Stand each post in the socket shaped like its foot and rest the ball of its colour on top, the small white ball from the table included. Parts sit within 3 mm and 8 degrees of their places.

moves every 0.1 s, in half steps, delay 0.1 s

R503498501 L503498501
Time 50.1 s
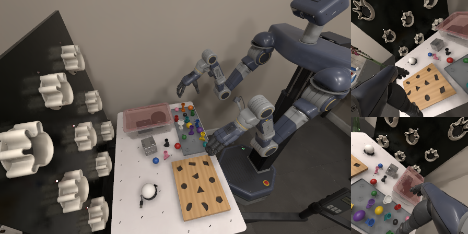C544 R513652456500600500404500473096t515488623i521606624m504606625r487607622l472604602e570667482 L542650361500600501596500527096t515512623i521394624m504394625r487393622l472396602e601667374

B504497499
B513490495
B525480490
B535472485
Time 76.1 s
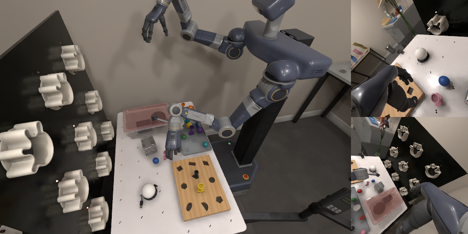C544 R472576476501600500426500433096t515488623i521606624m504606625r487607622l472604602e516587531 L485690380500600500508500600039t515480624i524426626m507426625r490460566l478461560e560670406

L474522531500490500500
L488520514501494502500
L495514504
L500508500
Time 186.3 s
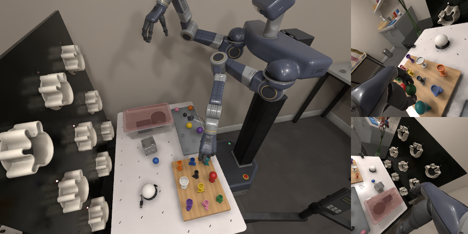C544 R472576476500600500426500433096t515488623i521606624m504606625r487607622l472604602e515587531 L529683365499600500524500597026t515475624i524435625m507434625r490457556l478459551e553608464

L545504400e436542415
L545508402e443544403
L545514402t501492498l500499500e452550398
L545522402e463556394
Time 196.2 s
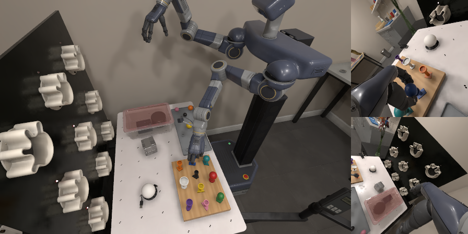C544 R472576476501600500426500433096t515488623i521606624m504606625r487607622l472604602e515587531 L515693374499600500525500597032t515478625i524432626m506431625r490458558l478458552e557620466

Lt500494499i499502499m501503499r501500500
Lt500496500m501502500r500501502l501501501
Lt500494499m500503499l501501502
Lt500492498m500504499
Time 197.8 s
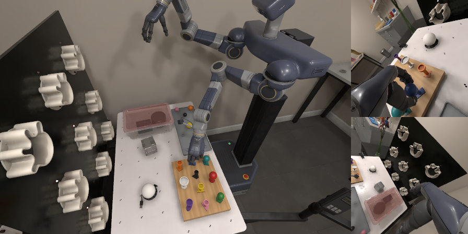C544 R472576476501600500426500433096t515488623i521606624m504606625r487607622l472604602e515587531 L515696374499600500525500597033t515478624i524431625m506430625r490459560l479460555e556621466

Li499504499r500499498l500499498
L501500497t500493499i500503499m500504499r500499498
Lt500495499
L503500497t500496499i500502500m500503499l500500501
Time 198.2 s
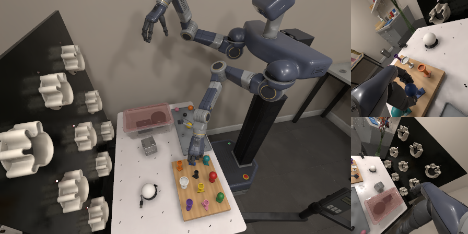C544 R472576476501600500426500433096t515488623i521606624m504606625r487607622l472604602e515587531 L515696374499600500525500597032t515478625i524431625m507430626r490458559l478459553e556621466

Lt500496499i500501500r500501502l500501502
Lt500496499m500502499
Lr500501503l501501502
L502500499t500498500i500501500m500501500r500500501l501500500
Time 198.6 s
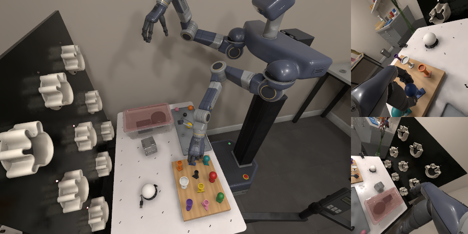C544 R472576476501600500426500433096t515488623i521606624m504606625r487607622l472604602e515587531 L515696373499600500525500597033t515479624i524431626m507430625r490459560l478460555e556621466

Lt500500501i500501500m500501500r500499499l500499499
Lt500501500i500499500m500499500r500500498
Lt500502500i500497500m500497500r500500498
L502494499t500504500i500495500m500496500r500500499
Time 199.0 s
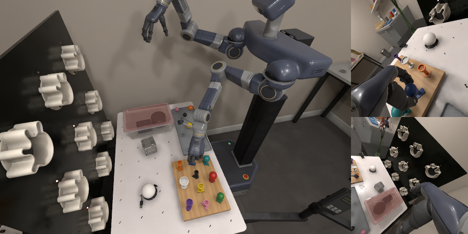C544 R472576476501600500426500433096t515488623i521606624m504606625r487607622l472604602e515587531 L515696374499600500525500597035t515480625i524430626m507429626r490458560l478459554e556621466

L502486499t500507500i500491500m500493500r500500501l500501501
L504470505500502500500t500507500i500490500m500491500r500501503l500500502
L502446518500504500500r500502503l500500502
L500436542500508500500i499497500m500497500r500502503
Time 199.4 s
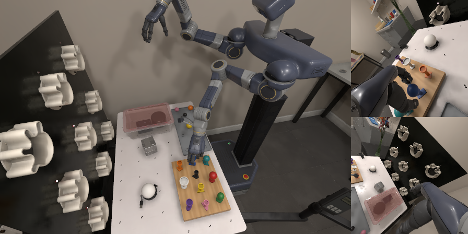C544 R472576476501600500426500433096t515488623i521606624m504606625r487607622l472604602e515587531 L515691375500600500526500597052t515487625i524420626m507420626r490459561l478460556e557620466

L503440570500510500500r500500502l500500502e555462542
L503452589500512500500r500500502e574472548
L501464598500512500500r500499503l501502503e583486545
L500478602500512500500t500499500e585494539
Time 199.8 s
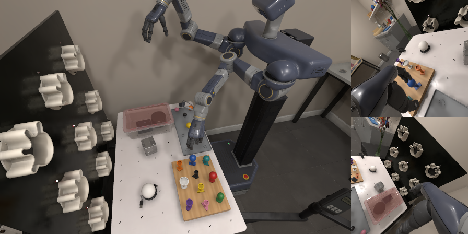C544 R472576476501600500426500433096t515488623i521606624m504606625r487607622l472604602e516587531 L515679391499600500533500594055t515488625i523419626m507419626r490460564l478460558e569612475

L498488603502512499500l501501501
L498496603502514499500
L498502603500514500500e572512515
L500510602500514500500e566512511
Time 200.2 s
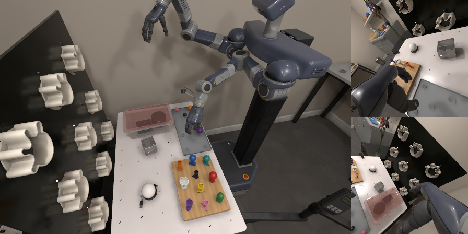C544 R472576476501600500426500433096t515488623i521606624m504606625r487607622l472604602e516587530 L515677414499600500542500591054t515488625i523419626m507419626r490460566l479461559e588613483

L500520601502514499500e552516505
L500534596502514499500e542520502
L499548590500512500500
L498560574500510500500
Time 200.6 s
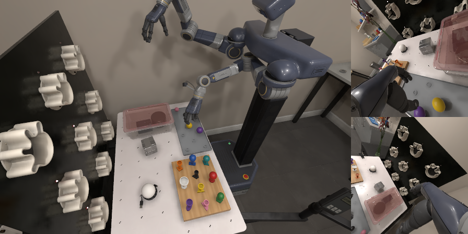C544 R472576476501600500426500433096t515488623i521606624m504606625r487607622l472604602e515587530 L515683436499600500551500586054t515488625i523419626m507419626r490460566l479461559e601617484

L500566548502510499500
L502562527e501526496
L502546512503504501500
L501530502
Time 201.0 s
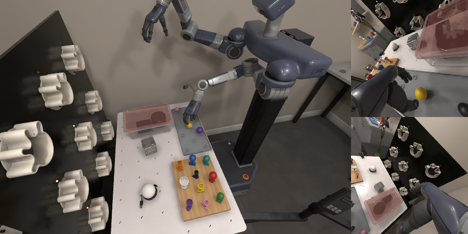C544 R472576476501600500426500433096t515488623i521606624m504606625r487607622l472604602e515587530 L514696445500600500556500583054t515488625i523419626m507419626r490460566l479461559e605625483

L502516499500502500500
hold
L502500499
hold
hold
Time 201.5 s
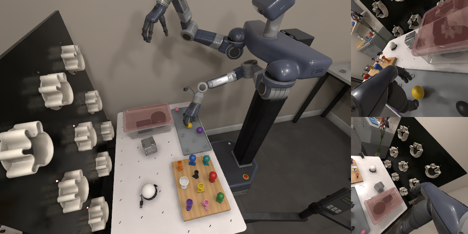C544 R472576476501600500426500433096t515488623i521606624m504606625r487607622l472604602e515587530 L514700446500600500557500582054t515488625i523419626m507419626r490460566l479461559e605627482

L504518499
L504538499
L502542499
L502534499
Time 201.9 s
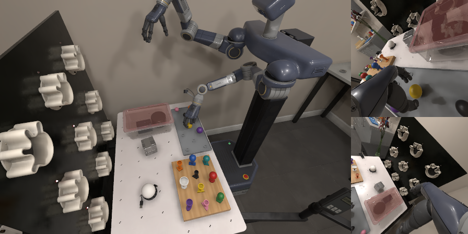C544 R472576476501600500426500433096t515488623i521606624m504606625r487607622l472604602e515587530 L514705446500600500557500582054t515488625i523419626m507419626r490460566l479461559e605630481

L502524499
L501514497e493504498
L501506497
L502502499
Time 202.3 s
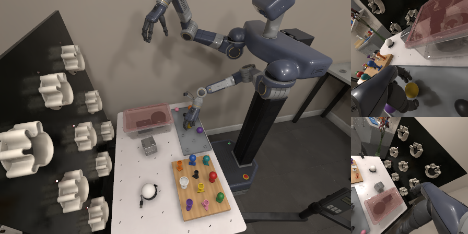C544 R472576476501600500426500433096t515488623i521606624m504606625r487607622l472604602e515587530 L514710446500600500557500582054t515488625i523419626m507419626r490460566l479461559e604634480

hold
hold
Lt500496500i500504500m500505500
Lt500495500i500505500
Li500505500m500506500
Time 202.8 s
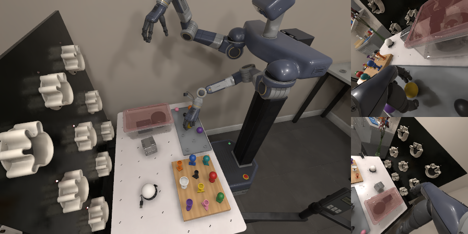C544 R472576476501600500426500433096t515488623i521606624m504606625r487607622l472604602e515587530 L514710446500600500557500582052t515487625i523419626m507420626r490460566l479461559e604633480

Lt500496500i500506500m500506500
Lt500496500i500505500
Lt500496500
Lt500496499i500502499m500502499r500500499
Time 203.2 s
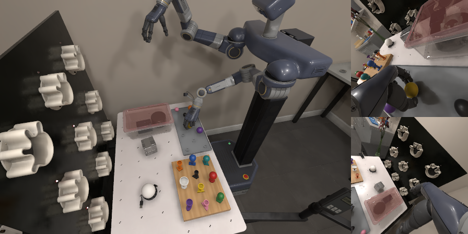C544 R472576476501600500426500433096t515488623i521606624m504606625r487607622l472604602e515587530 L514710446500600500557500582040t515482625i523427626m507427626r490460566l479461559e604633480

Lt501492498i500504499m500505498r500500497l500500498
L501494497
L503474495t500491499i500505500m500505499r500500497l501500497
L503450491t500492499r500500497
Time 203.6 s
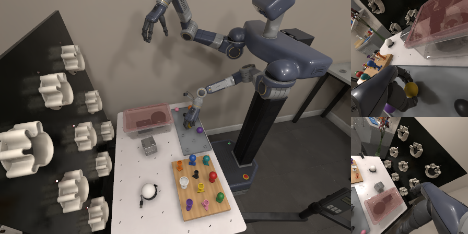C544 R472576476501600500426500433096t515488623i521606624m504606625r487607622l472604602e515587530 L514710446500600500557500582037t515480624i524428625m507428625r490460564l479461558e604633480

L505430475i499504499r500500497l501499497e498454513
L505420456r500500497
L507424435t500494499i500502499m499504499r500500497l500500498
L508436418r499499498l500499498
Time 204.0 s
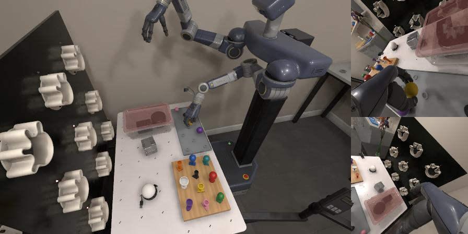C544 R472576476501600500426500433096t515488623i521606624m504606625r487607622l472604602e515587530 L514696441500600500557500582037t515480624i523429625m507428625r491460560l479460555e604625483

L511450407t501493499i500503500e471488501
L514460404t501491499i499504500r500499499l500499499e465510494
L513468402m500505499r500499498l500499499e452500494
L513474400e438500490
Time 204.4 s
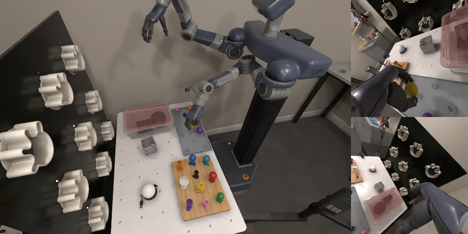C544 R472576476501600500426500433096t515488623i521606624m504606625r487607622l472604602e515587530 L516684422500600501557500582037t515480624i524429626m506428625r490459558l479459553e598621483

L512478398t500493499r500499499
L510482396t500495499i500503499m501503499r500499500
L510486396t500496499i500502499r500500502l500501501
L512490396t500496499r500501503l500501502
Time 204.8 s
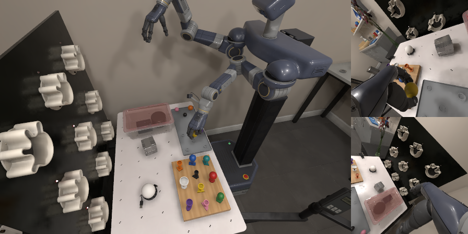C544 R472576476501600500426500433096t515488623i521606624m504606625r487607622l472604602e515587531 L518680400500600501557500582037t515480624i524429626m506429625r490458557l478458552e583620480

L514494395t500494500r500501503l501501503
L514498395t500491499i499504500m500504499r500500501l501500501e403516438
L514502395t500490499r500499498l500500499
L512506398
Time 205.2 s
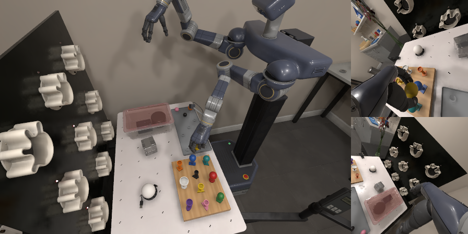C544 R472576476501600500426500433096t515488623i521606624m504606625r487607622l472604602e515587531 L520678377500600501557500582037t515481625i524429625m507429625r490459560l479460554e563623470

L512508398t500493499i500503499l500499498
L510510398t500495499i500502499m500503499l501500500e431524406
L511518400t500496499r500500501e441520403
L512526404i500501500m500502500r500501502l500501502e454524405
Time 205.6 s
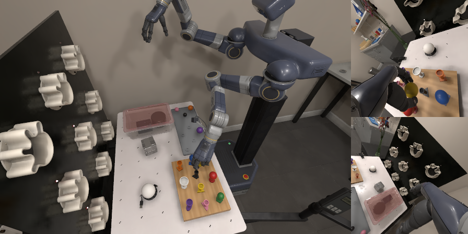C544 R472576476500600500426500433096t515488623i521606624m504606625r487607622l472604602e516587531 L522680355500600501557499582037t515481625i524429625m507429625r490458558l479459552e545629451

L512536423t500493499i500502500m500503499
L509542447t501491499i499504500m500504499
L504540474t501491499m499505499r499499498l500499499
L502530493i499504499l500499498
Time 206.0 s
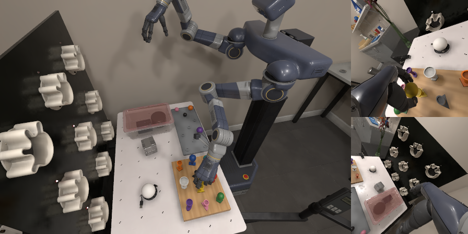C544 R472576476501600500426500433096t515488623i521606624m504606625r487607622l472604602e516587531 L523688338500600501557499582037t515480624i524429626m507428625r490459560l478460554e539635434

L503518501t501493499i500503499m500504499
L501508504t500495499m500503499l501500500
Lt500496499i500502499r500500501l501501501
Lm500502499r500501502l501501502
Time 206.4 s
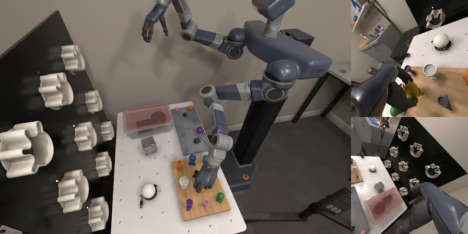C544 R472576476501600500426500433096t515488623i521606624m504606625r487607622l472604602e516587531 L524693337500600500557500582037t515481624i524429625m506429626r490458558l478459553e540638434

Lt500493499m500503499r500501502
Lt500490499i499504500m500504499
Lm500505499r500499498l500499498
hold
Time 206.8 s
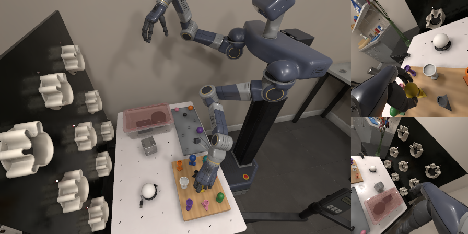C544 R472576476501600500426500433096t515488623i521606624m504606625r487607622l472604602e516587531 L523693337500600500557500582037t515480624i524429625m506429625r490459560l479460555e540638434

Lr500499497
Lt500493499i500503499m500504499
L504502499t500496499i500502499m500503499r500500501
L504506499r500501502l500501502
